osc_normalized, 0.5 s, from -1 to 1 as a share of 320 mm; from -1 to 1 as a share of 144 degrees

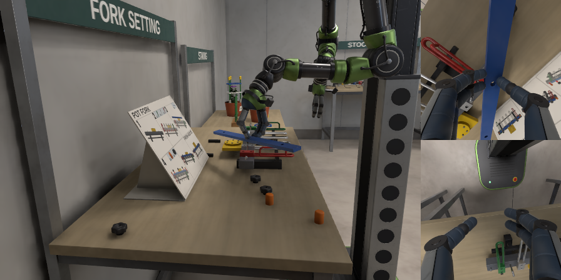R 119 -199 132, 10 10 -99, 0 100 10, 45, tips 0 -32 146, 12 30 147, -12 31 146. L 401 297 147, 6 11 -99, 80 59 12, 16, tips 0 18 144, 12 -15 145, -12 -15 145. Base. Camera 368 1350 396, 16 -96 -24, -99 -16 -4

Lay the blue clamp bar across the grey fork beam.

[0.000, 0.000, 0.000, 0.000, 0.000, 0.000, 0.27, 0.000, 0.000, 0.000, 0.000, 0.000, 0.000, 0.000, 0.000, 0.000, 0.075, -0.292, -0.002, 0.001, -0.025, -0.108, 0.98, 0.000, 0.000, 0.000, 0.000, 0.000, 0.000, 0.000, 0.000, 0.000, 0.000, 0.000, 0.000]
